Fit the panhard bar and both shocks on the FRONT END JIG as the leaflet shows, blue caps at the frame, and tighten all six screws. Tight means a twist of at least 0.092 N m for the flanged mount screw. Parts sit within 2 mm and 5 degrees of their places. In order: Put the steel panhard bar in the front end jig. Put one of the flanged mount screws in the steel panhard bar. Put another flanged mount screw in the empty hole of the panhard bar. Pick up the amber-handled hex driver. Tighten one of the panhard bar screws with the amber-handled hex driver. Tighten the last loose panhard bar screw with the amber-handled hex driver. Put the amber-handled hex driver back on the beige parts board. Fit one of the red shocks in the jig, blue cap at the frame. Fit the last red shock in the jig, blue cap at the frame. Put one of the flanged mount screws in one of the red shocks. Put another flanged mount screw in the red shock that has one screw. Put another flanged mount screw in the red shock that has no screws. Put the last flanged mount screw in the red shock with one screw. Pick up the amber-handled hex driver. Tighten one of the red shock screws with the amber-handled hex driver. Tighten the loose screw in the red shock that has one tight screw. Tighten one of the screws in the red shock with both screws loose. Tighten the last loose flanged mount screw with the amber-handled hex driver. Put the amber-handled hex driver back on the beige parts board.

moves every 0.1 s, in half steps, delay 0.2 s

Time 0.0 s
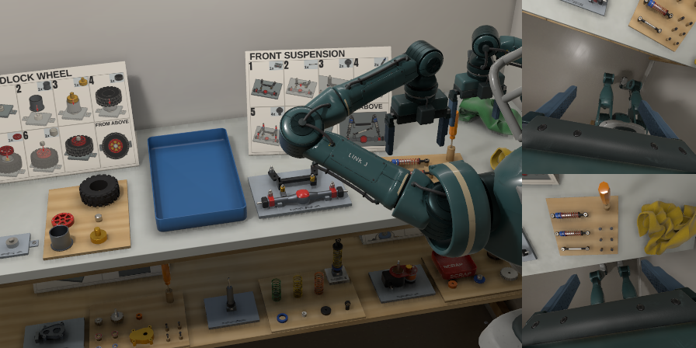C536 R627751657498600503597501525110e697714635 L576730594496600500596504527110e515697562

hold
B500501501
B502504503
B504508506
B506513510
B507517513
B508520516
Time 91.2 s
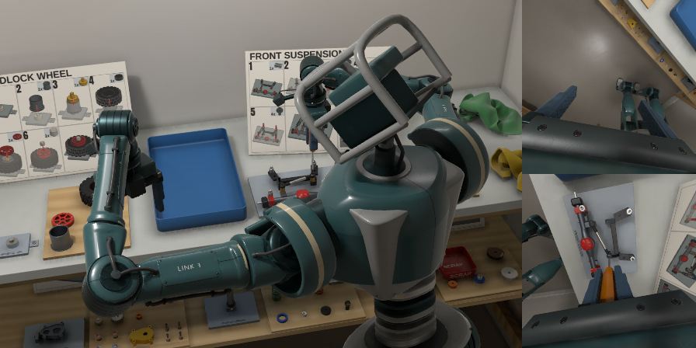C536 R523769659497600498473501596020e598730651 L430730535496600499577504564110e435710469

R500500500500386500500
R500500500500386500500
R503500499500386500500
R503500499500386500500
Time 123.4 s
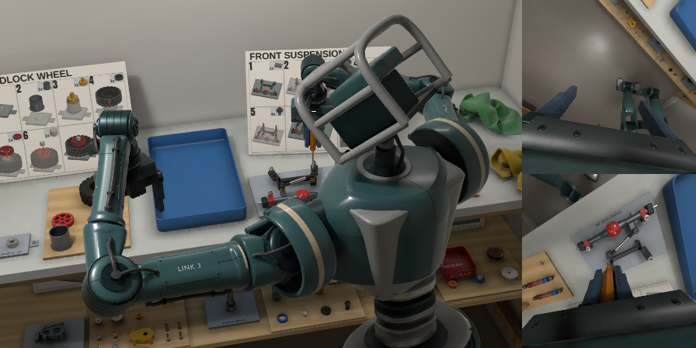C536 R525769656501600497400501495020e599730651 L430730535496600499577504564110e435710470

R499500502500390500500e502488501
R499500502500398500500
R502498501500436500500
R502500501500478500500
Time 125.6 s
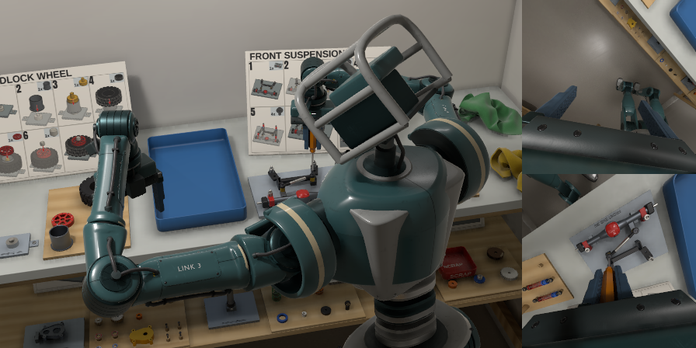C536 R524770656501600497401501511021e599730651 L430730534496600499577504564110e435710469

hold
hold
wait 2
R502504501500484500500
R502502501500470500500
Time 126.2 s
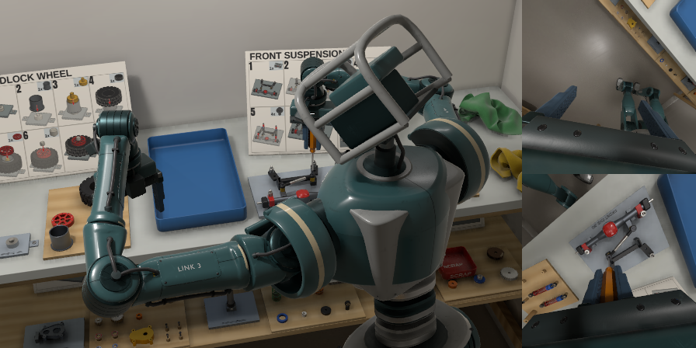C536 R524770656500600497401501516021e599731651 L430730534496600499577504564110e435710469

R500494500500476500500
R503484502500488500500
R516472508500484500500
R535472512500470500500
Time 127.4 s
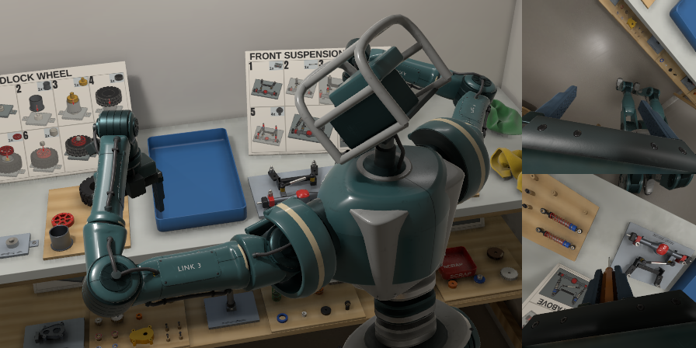C536 R557763666503600499437501423021e625726645 L430730535496600499577504564110e435710469

R608498537500406500500
R609500535501406498500
R610502534501406498500
R610504534500406500500
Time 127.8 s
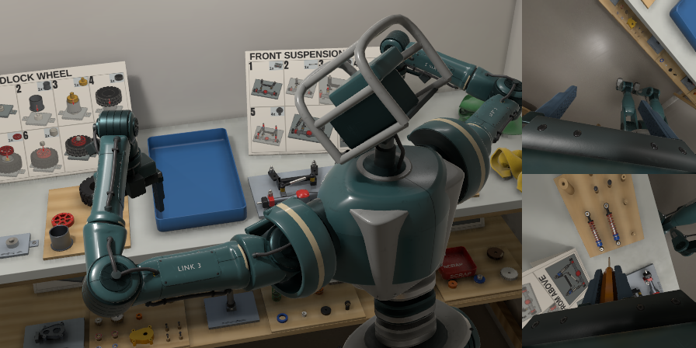C536 R582762675502600501502501400021e641724636 L430730535496600499577504564110e435710469

R608506534500406500500
R602508536501408498500
R592512529501416498500
R580514522501428498500
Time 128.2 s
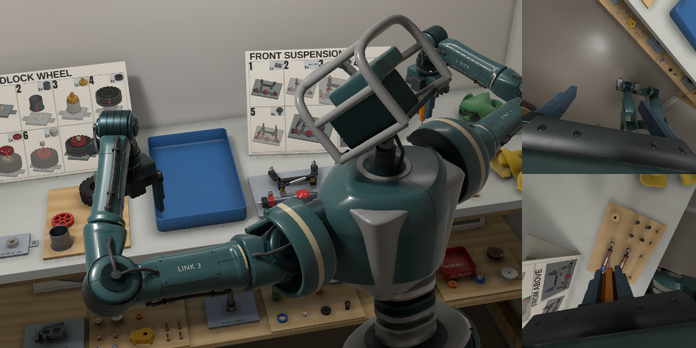C536 R603763683501600502560501420021e651722626 L430730535496600499577504564110e435710469

R562518516501444498500
R544520512501460498500
R521520508500478500500
R506518501
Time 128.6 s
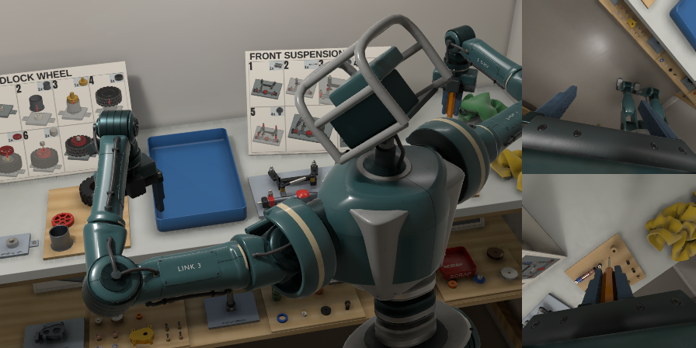C536 R623766690500600503596501471021e655720622 L430730535496600499577504564110e435710469

R500510500
hold
hold
hold
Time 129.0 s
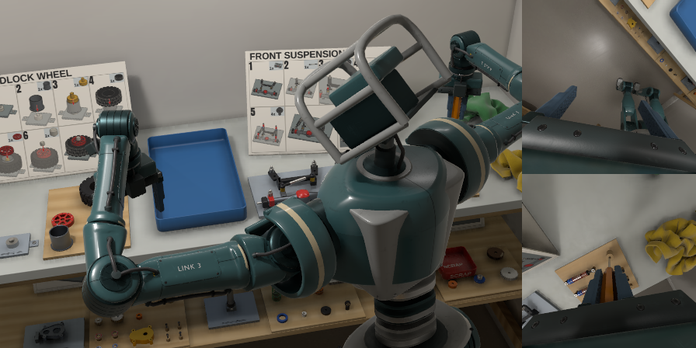C536 R626770691500600503598501480021e655720621 L430730535496600499577504564110e435710469

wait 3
R500502496500496500500
R500506493
R499514495500498500500
R499524497
R499532497
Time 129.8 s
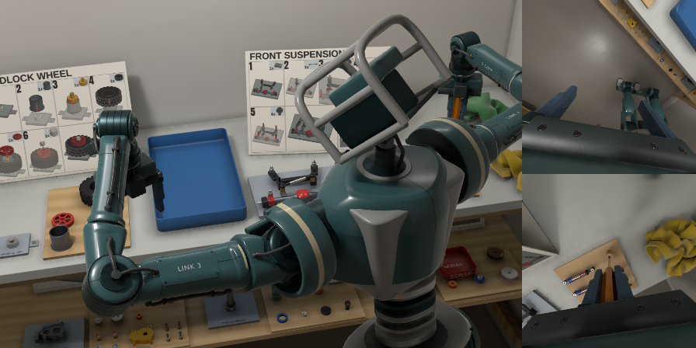C536 R626770691500600503598501482021e656720621 L430730535496600499577504564110e435710469

R498534499
R500534500
R501530498
R501520498
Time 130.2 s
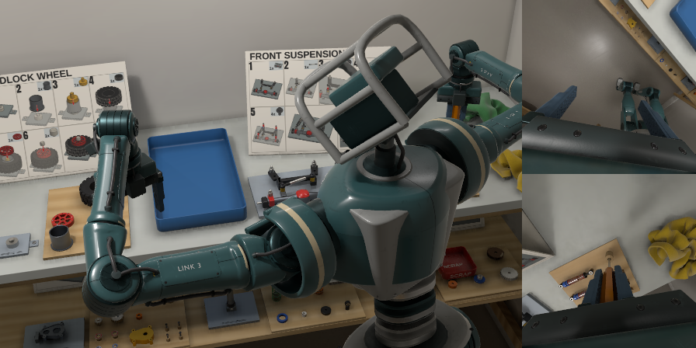C536 R626777690500600503598501482021e656720620 L430730535496600499577504564110e435710469

R500512500
hold
hold
hold
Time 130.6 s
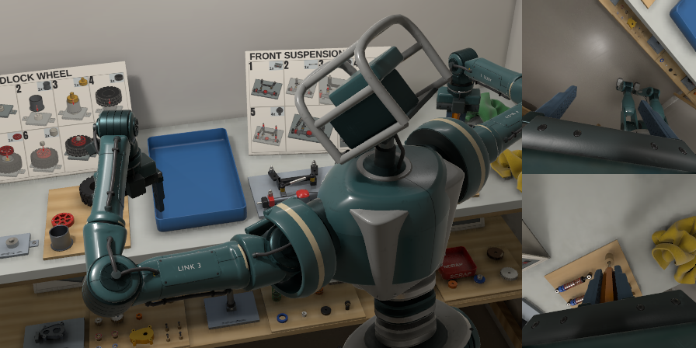C536 R626781690500600504598501482021e656720620 L430730535496600499577504564110e435710469

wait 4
R500500500500500500515
hold
hold
hold
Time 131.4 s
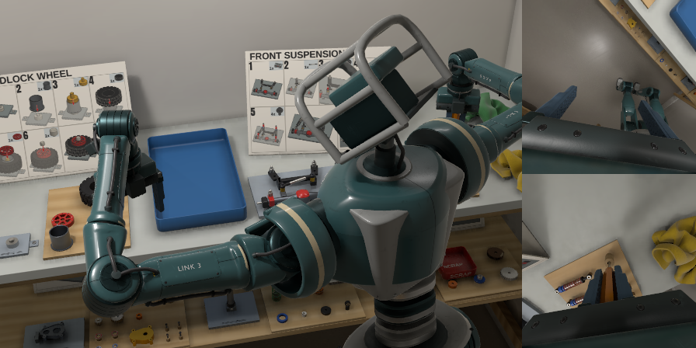C536 R626782690500600503598501482025e656720620 L430730535496600499577504564110e435710469

hold
hold
R500488500
R501474498
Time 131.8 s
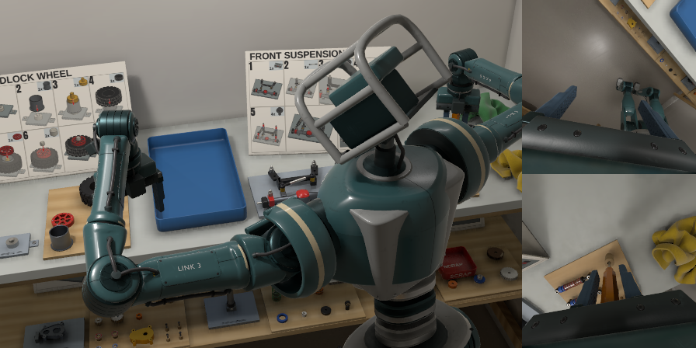C536 R626782690500600503598501482036e656720620 L430730535496600499577504564110e435710469

R501450498
R500432500
R500426500
R498432499498502499500
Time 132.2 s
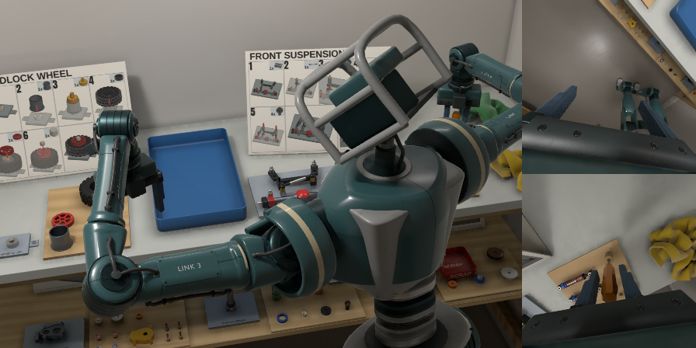C536 R626776690500600503598501482036e656720620 L430730535496600499577504564110e435710469

R489446491498514499500
R474464482500530500500
R452484467500558500500
R434502454500582500500e505504496
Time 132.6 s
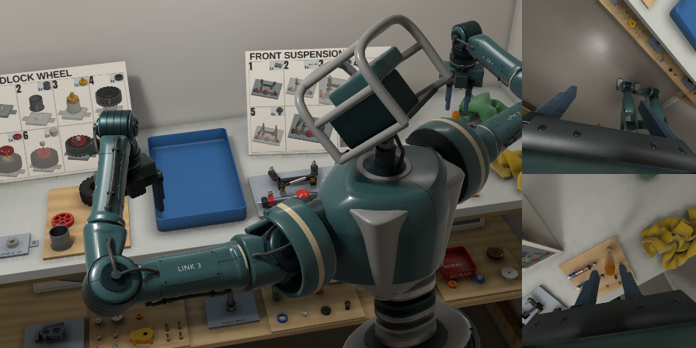C536 R625761689500600503597501478036e655720621 L430730535496600499577504564110e435710469

R425524446500594500500e504504498
R422542444500598500500e503502499
R424564448499592502500e498500503
R431584452499582502500e499504506
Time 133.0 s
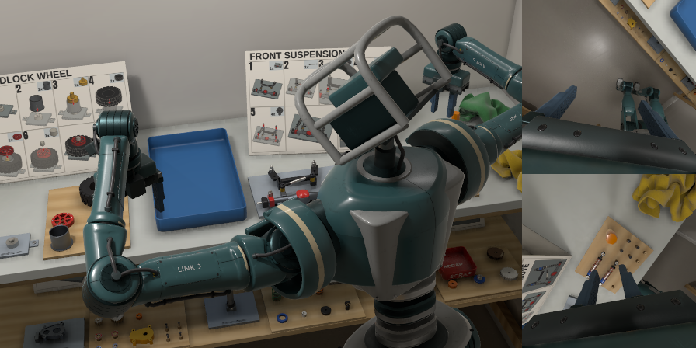C536 R613761679502600503571501430036e656720620 L430730535496600499577504564110e435710470

R448596459499564502500e495506509
R466598471501544503500e496506507
R483588485502526501500
R492570493500512500500
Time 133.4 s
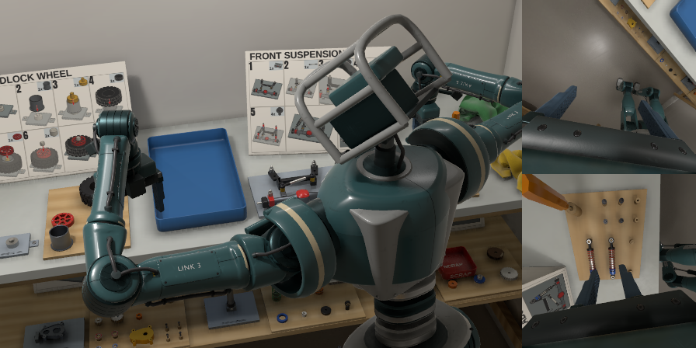C536 R598778667503600501518501402036e655721622 L430730535496600499577504564110e435710469

R498548499
R502530501
R502516501
hold
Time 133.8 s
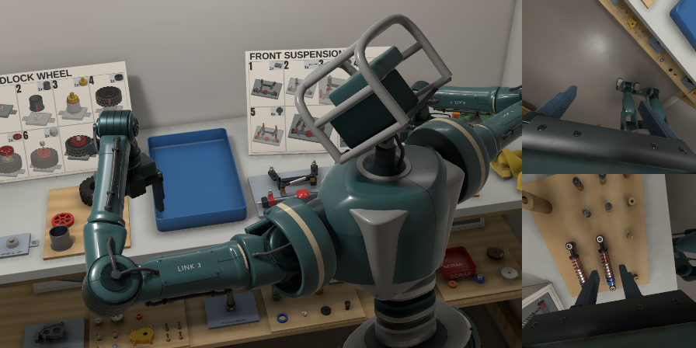C536 R596794665503600501506501400036e654722624 L430730535496600499577504564110e435710469

hold
hold
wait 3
R499512502500502500500
R498526503
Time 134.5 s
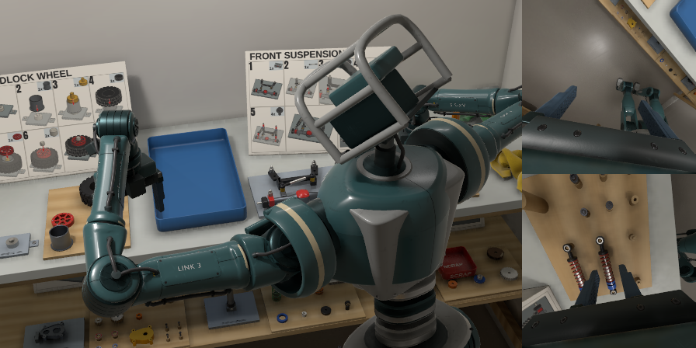C536 R596796665503600501506501400036e653722624 L430730535496600499577504564110e435710469

R498532503
R501528503
R502516501
R500506500
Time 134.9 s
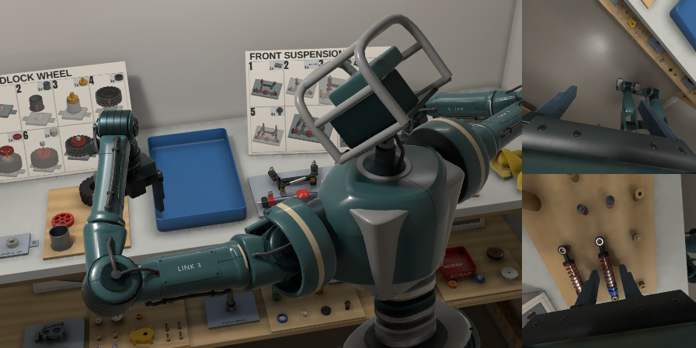C536 R595801666503600501505501400036e652723625 L430730535496600499577504564110e435710469

hold
hold
R500498500500500500464
hold
R500500500
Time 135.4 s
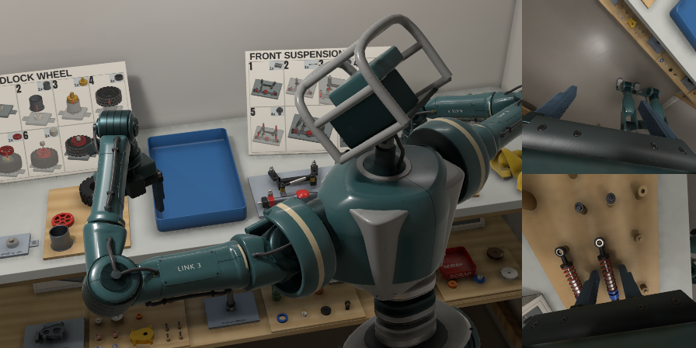C536 R595803666503600501505501400036e652724625 L430730535496600499577504564110e435710469

hold
hold
hold
hold
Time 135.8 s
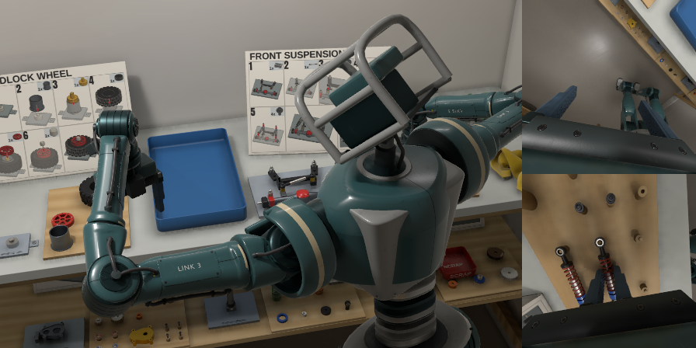C536 R595802666503600501505501400017e652724625 L430730535496600499577504564110e435710469

hold
R500490500
R498478499500502500500
R482462499500510500500
R463452496500518500500
R431456494500532500500
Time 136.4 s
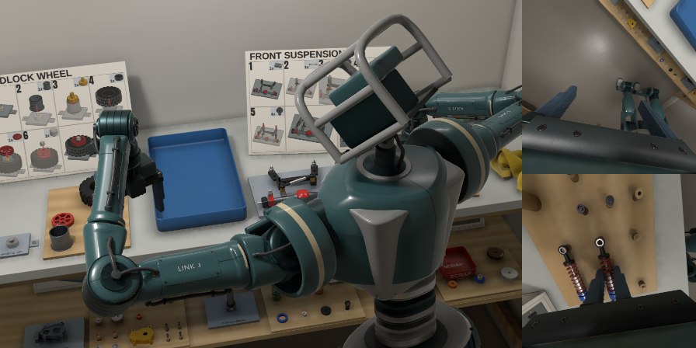C536 R595799665503600501504501400017e652723625 L430730535496600499577504564110e435710469

R403466491500546500500
R388476489500554500500e434524559
R384482487500558500500e423520559
R383486488500558500500
